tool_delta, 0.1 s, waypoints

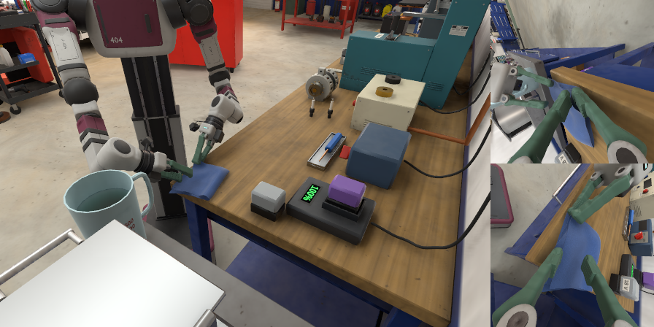R -186 539 676, 64 64 42, 76 -59 -25, 34. L -154 554 766, -36 62 -70, 21 78 58, 2. Camera 1453, 0 59 81, 100 0 0

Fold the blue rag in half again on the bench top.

R496498498499501501501 L499502502500501498498
